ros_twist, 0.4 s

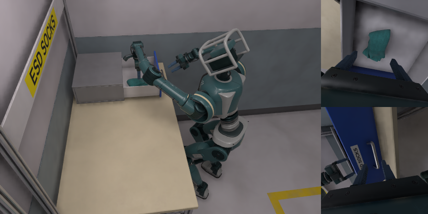R 448 -101 932, 58 58 -57, -41 -40 -82, 40. L 574 117 963, 0 0 -100, 70 -71 0, 96. Base. Camera -316 1117 1993, 40 -58 -71, -80 -60 3

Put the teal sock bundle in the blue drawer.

right_twist: {linear: {x: -0.002, y: -0.001, z: 0.001}, angular: {x: 0.00, y: 0.00, z: 0.00}}
right_gripper: {position: 0.040}
left_twist: {linear: {x: -0.122, y: 0.024, z: 0.148}, angular: {x: 0.00, y: 0.00, z: 0.00}}
left_gripper: {position: 0.096}
cmd_vel: {linear: {x: 0.000, y: 0.000}, angular: {z: 0.000}}
